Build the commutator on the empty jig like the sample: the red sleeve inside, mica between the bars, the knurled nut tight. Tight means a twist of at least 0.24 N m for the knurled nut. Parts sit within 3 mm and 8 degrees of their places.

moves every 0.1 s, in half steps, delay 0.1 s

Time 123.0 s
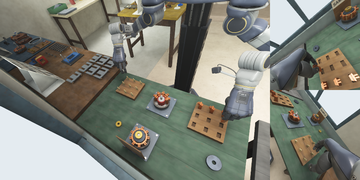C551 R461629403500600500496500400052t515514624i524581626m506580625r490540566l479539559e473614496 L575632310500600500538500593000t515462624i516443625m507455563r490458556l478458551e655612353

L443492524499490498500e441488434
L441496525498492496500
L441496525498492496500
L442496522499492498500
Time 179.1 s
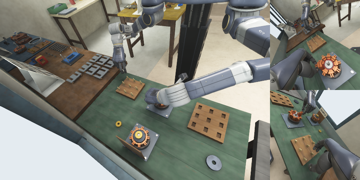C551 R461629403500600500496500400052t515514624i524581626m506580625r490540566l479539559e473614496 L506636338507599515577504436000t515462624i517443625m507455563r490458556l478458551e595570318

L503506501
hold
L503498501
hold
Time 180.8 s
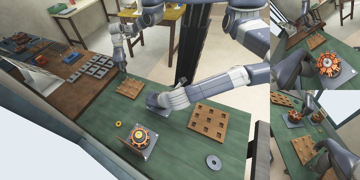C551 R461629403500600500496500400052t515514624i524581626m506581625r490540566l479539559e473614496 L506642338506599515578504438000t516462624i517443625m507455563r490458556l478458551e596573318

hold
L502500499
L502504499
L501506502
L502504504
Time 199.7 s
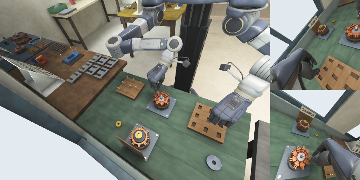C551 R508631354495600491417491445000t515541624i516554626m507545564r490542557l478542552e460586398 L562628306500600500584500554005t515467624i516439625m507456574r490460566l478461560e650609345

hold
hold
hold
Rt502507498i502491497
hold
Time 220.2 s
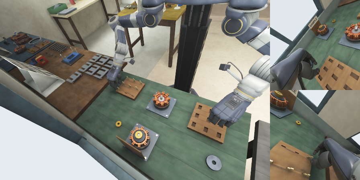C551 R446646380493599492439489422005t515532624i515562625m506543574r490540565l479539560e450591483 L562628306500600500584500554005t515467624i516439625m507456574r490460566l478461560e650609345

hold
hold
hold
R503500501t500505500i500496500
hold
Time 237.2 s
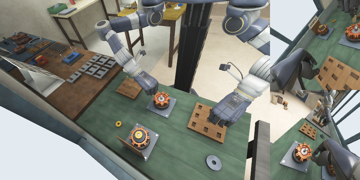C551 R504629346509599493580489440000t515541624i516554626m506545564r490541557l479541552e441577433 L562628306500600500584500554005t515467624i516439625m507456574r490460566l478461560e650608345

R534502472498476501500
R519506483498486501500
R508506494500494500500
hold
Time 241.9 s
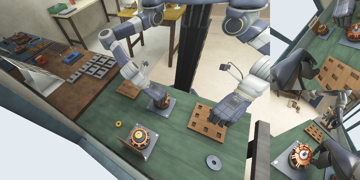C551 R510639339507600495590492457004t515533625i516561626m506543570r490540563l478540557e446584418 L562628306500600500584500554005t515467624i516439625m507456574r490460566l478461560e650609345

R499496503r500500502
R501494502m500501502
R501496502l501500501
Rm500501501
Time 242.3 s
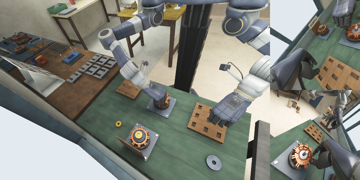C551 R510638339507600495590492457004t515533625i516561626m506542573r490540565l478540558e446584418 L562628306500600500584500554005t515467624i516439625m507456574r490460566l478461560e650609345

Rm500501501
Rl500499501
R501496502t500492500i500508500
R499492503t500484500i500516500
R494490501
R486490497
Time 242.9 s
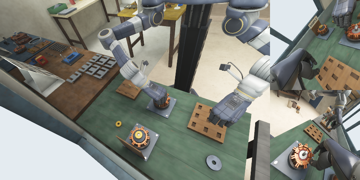C551 R510638339507600495590492457016t515525625i516569626m506544574r490540566l479539560e446583418 L562628306500600500584500554005t515467624i516439625m507456574r490460566l478461560e650609345

R478494494e498494501
R475500493
R476502495
R476500495
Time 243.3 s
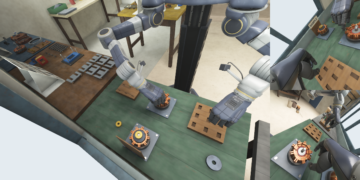C551 R506637338507600495590492457028t515517625i516577626m506544574r490540566l479539560e446583419 L562628306500600500584500554005t515467624i516439625m507456574r490460566l478461560e650609345

R479504496
R483512496
R491516499
R496516502
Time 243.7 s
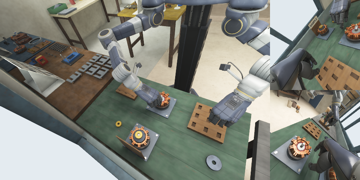C551 R501638336507600495590491457029t515517625i516577626m506544574r490540566l479539560e446585419 L562628306500600500584500554005t515467624i516439625m507456574r490460566l478461560e650609345

R499510503
hold
hold
hold
R501500502
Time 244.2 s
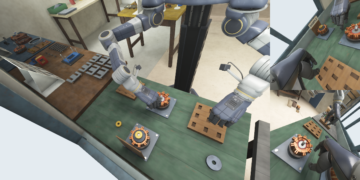C551 R501641336507600495590492457029t515517625i516577626m506544574r490540566l479539560e446586419 L562628306500600500584500554005t515467624i516439625m507456574r490460566l478461560e650609345

R500506504
R501508506
R503506507
R503502507
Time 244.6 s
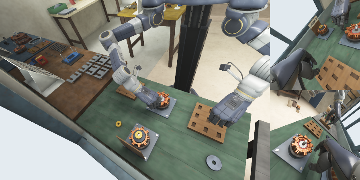C551 R501642337507600495590492457029t515517625i516577626m506544574r490540566l479539560e446587420 L562628306500600500584500554005t515467624i516439625m507456574r490460566l478461560e650609345

R504498509
R504496509
R502496510
R502496510e497490503
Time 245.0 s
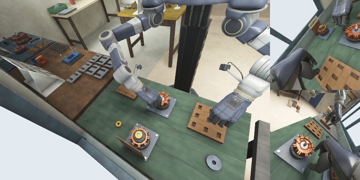C551 R502642338507600495590492456029t515517625i516577626m506544574r490540566l479539560e445587421 L562628306500600500584500554005t515467624i516439625m507456574r490460566l478461560e650609345

R504498509
R503498507
R502498506
hold
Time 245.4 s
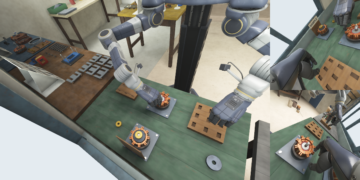C551 R502641340507600495590492457029t515517625i516577626m506544574r490540566l479539560e445586422 L562628306500600500584500554005t515467624i516439625m507456574r490460566l478461560e650609345

hold
R499496503
R499482503500502500500
R498468505500506500500
R487472516500518500500
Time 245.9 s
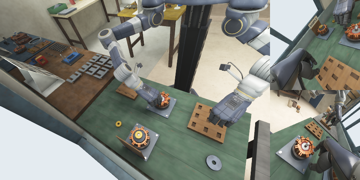C551 R502640340507600495589492456029t515517625i516577626m506544574r490540566l479539560e445585422 L562628306500600500584500554005t515467624i516439625m507456574r490460566l478461560e650609345

R479484528500528500500
R474494535500534500500e483478557
R474500535500536500500
R475502533498534501500
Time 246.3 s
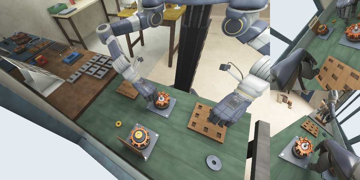C551 R498636345506600494579492440029t515517625i516577626m506544574r490540566l479539560e441580432 L562628306500600500584500554005t515467624i516439625m507456574r490460566l478461560e650609345

R475502533500534500500e492470551
R475500533499534498500
R477500532499534498500
R477500532500536500500e501452539
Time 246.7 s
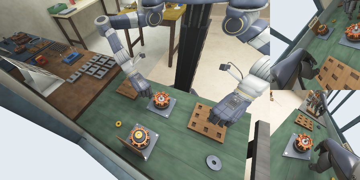C551 R492636352504600492560491421029t515517625i516577626m506544574r490540566l479539560e439574444 L562628306500600500584500554005t515467624i516439625m507456574r490460566l478461560e650609345

R477500532500536500500
R477500532500534500500
R477500532500534500500e508458529
R477500534500534500500
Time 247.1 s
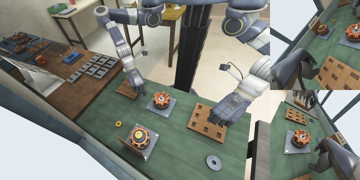C551 R487637358502600491537491408029t515517625i516577626m506544574r490540566l479539560e440564452 L562628306500600500584500554005t515467624i516439625m507456574r490460566l478461560e650609345

R477500534499536498500
R477502532499536498500
R476502530500534500500
R476502530500534500500
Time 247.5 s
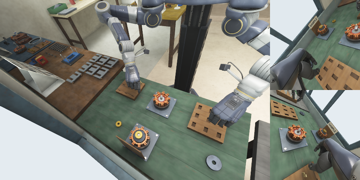C551 R481637365501600490511490401029t515517625i516577626m506544574r490540566l479539560e441563461 L562628306500600500584500554005t515467624i516439625m507456574r490460566l478461560e650609345

R476500530500536500500e504534535
R476500530500536500500
R476500530500536500500
R477502532500534500500
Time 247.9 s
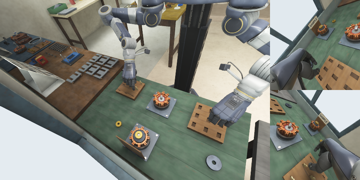C551 R475637372498599490484490402029t515517625i516577626m506544574r490540566l479539560e443571470 L562628306500600500584500554005t515467624i516439625m507456574r490460566l478461560e650609345

R477500532498534501500e507522521
R477500532499534503500
R477500532501534502500
R478504531500534500500
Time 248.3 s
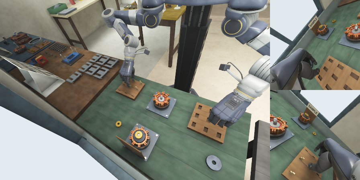C551 R470638378495599490459489410029t515517625i516577626m506544574r490540566l479539560e445577476 L562628306500600500584500554005t515467624i516439625m507456574r490460566l478461560e650609344

R480512530500534500500
R487524521500522500500
R495534509
R499524503501502502500
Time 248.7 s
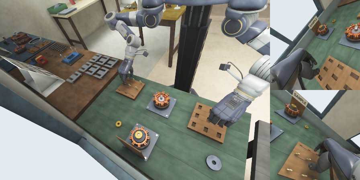C551 R465640384493599491439489421029t515517625i516577626m506544574r490540566l479539560e446584479 L562628306500600500584500554005t515467624i516439625m507456574r490460566l478461560e650609344

hold
hold
hold
R501506502
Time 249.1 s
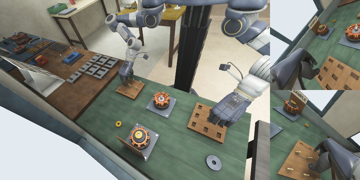C551 R465644384493599491438488422029t515517625i516577626m506544574r490540566l479539560e446586478 L562628306500600500584500554005t515467624i516439625m507456574r490460566l478461560e650609344

R501516502
R501518502
R501516502
hold
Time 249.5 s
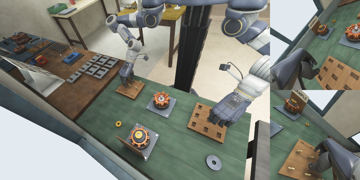C551 R465646384493599491439488422029t515517625i516577626m506544574r490540566l479539560e447588479 L562628306500600500584500554005t515467624i516439625m507456574r490460566l478461560e650609344

hold
hold
R499500503t500506500i500495500
hold
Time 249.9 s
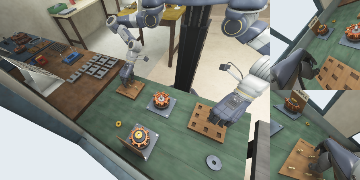C551 R465647384493599491439488422028t515517625i516577626m506544574r490540566l479539560e447589479 L562628306500600500584500554005t515467624i516439625m507456574r490460566l478461560e650609344

R499500503t500506500i500494500
Rt500505500i500494500
R501500502t499504500i499494500
Rt499504500i499494500e498492496
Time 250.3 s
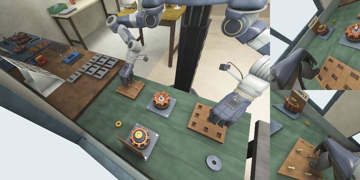C551 R465648384492599491439488422017t515524625i516569626m506544574r490540566l479539560e447589479 L562628306500600500584500554005t515467624i516439625m507456574r490460566l478461560e650609344

Rt500505500i500494500
Rt500505500i500493500
Rt500505500i501493500
Rt500505500i501493500
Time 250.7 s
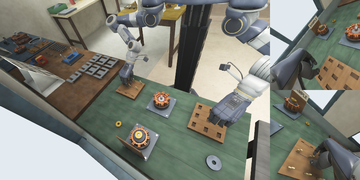C551 R465648384493599491439488422007t515530625i515561626m506544574r490540566l479539560e447588479 L562628306500600500584500554005t515467624i516439625m507456574r490460566l478461560e650609345

Rt500505500i501493500
Rt500505500i501493500
Rt500505500i501494499
Rt500505500
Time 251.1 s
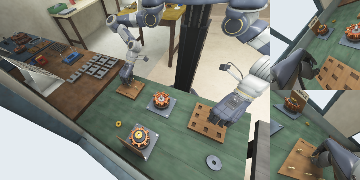C551 R465648384493599491439488422000t515536625i516553626m506544574r490540566l479539560e447588479 L562628306500600500584500554005t515467624i516439625m507456574r490460566l478461560e650609345

Rt500506500
Rt500504499i500495499
Rt501507497i501491497m500500498r500500498l501501498
Rm500500497r500500497
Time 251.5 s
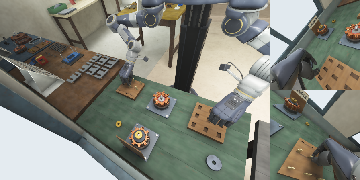C551 R465648384493599491439488422000t515538625i516552626m506544574r490540566l479539560e447588479 L562628306500600500584500554005t515467624i516439625m507456574r490460566l478461560e650609345

Rt501508497i502490496m500500497l501500497
Ri502491497m500500497r500500497l500500497
hold
R501496502i501491497m500500497r500500497l500500498
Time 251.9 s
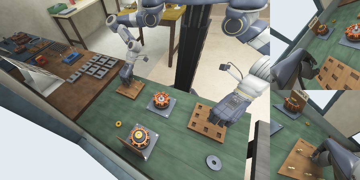C551 R465648384493599491439488422000t515538624i517551626m506544570r490540562l479539556e447588479 L562628306500600500584500554005t515467624i516439625m507456574r490460566l478461560e650609345

R501490502m500500497r500501497l500501498
R501484502
R501476502500498500500m500500497r500501498l500501498
R501464502500488500500
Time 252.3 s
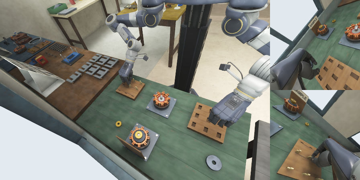C551 R465645384492599491439488422000t515538624i517550625m506544567r490541559l478540554e447587479 L562628306500600500584500554005t515467624i516439625m507456574r490460566l478461560e650609345

R501454502500476500500
R501454502499466498500m500501499r500501499
R502458499499464498500
R509468492500464500500e509420507
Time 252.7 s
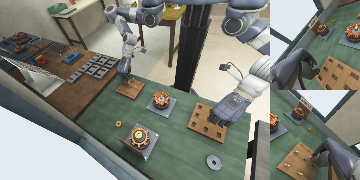C551 R465636385495599490455489411000t515538624i517550625m506544564r490542558l478541553e448574484 L562628306500600500584500554005t515467624i516439625m507456574r490460566l478461560e650609345

R516478482500464500500
R524488475500464500500
R529496470499462498500
R529498470499462498500e488484466
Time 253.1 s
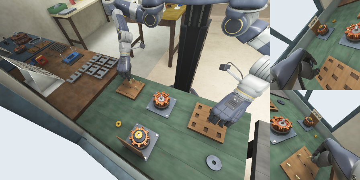C551 R469632380498599490482489402000t515538624i517550625m506545564r490542557l478541553e449560482 L562628306500600500584500554005t515467624i516439625m507456574r490460566l478461560e650609345

R529496470498464501500e486496467
R531494470498464501500e483510466
R531496470500464500500e482516464
R532496469500462500500
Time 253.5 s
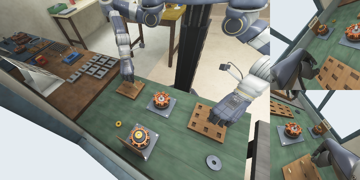C551 R476631373501599489510489401000t515538624i517550625m506545564r490542557l478541553e446558475 L562628306500600500584500554005t515467624i516439625m507456574r490460566l478461560e650609345

R532496469500462500500
R532496469499464498500
R532498469499464498500
R532496469498462501500
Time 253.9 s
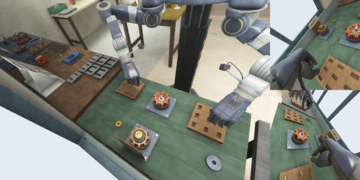C551 R483631365505599490537489408000t515538624i517550625m506545564r490542557l478541553e442563466 L562628306500600500584500554005t515467624i516439625m507456574r490460566l478461560e650609345

R533496471498462501500e489536448
R531498470500464500500
R530498468500464500500
R530498468500464500500
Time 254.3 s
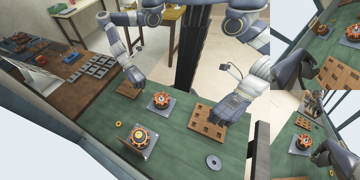C551 R489630358507599491562489422000t515538624i517550625m506545564r490542557l478541553e440572454 L562628306500600500584500554005t515467624i516439625m507456574r490460566l478461560e650609345

R530498468500464500500
R530496468498464501500
R530494468498464501500e510514431
R531496470500464500500
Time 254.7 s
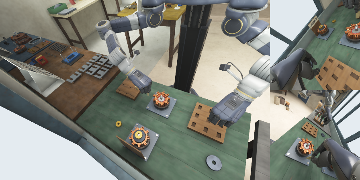C551 R496630350509599493581488442000t515538624i517550625m506545564r490542557l478541553e440579440 L562628306500600500584500554005t515467624i516439625m507456574r490460566l478461560e650609345

R531498470500464500500
R531496471500464500500
R530496474500464500500e524502429
R532496478500464500500
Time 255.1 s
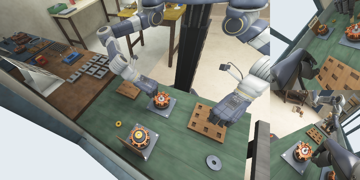C551 R503629344511599496594488467000t515538624i517550625m506545564r490542557l478541553e444582424 L562628306500600500584500554005t515467624i516439625m507456574r490460566l478461560e650609345

R531496480500464500500
R531498487500464500500
R532500493498464501500
R532498497498464501500e533494449
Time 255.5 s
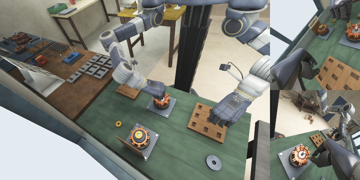C551 R510629339511599499599489495000t515538624i517550625m506545564r490542557l478541553e450583410 L562628306500600500584500554005t515467624i516439625m507456574r490460566l478461560e650609344

R529500501500466500500
R522506501500474500500
R514510503500482500500
R506506504
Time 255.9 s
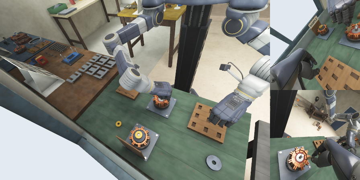C551 R516630339511599502598489518000t515538624i517550625m506545564r490542557l478541553e456582401 L562628306500600500584500554005t515467624i516439625m507456574r490460566l478461560e650609345

hold
R499500503500500500500
hold
hold
R499498503
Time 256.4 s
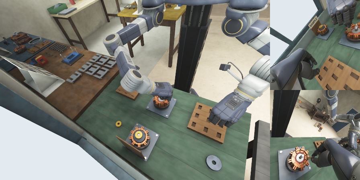C551 R516631339511599502597488520000t515538624i517550625m506545564r490542557l478541553e458583400 L562628306500600500584500554005t515467624i516439625m507456574r490460566l478461560e650609345

hold
Rt502509497i501493497
R499498503
R497498503
hold
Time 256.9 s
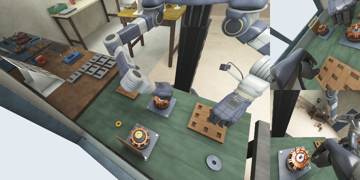C551 R516630339511599502597488520000t515537625i517548625m506545564r490542557l478541553e458583400 L562628306500600500584500554005t515467624i516439625m507456574r490460566l478461560e650609345

Rt502511497i501496499
hold
hold
R505500502497504508500i501493497
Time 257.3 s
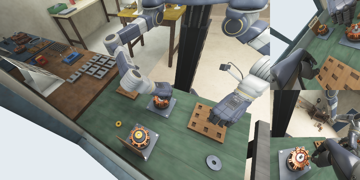C551 R516630339511599502597488520000t515538624i517550625m506545564r490542557l478541553e457583400 L562628306500600500584500554005t515467624i516439625m507456574r490460566l478461560e650609345

R508502503496506515500
R510502504496508517500
R510500502496508515500
Ri500495498
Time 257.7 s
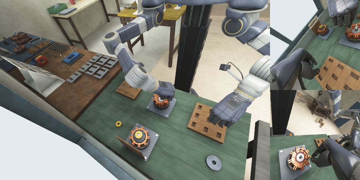C551 R517631339501600499599499515000t515537625i517549625m506545564r490542557l478541553e457580400 L562628306500600500584500554005t515467624i516439625m507456574r490460566l478461560e650609345

R501500502499502503500
R499500503
hold
hold
hold
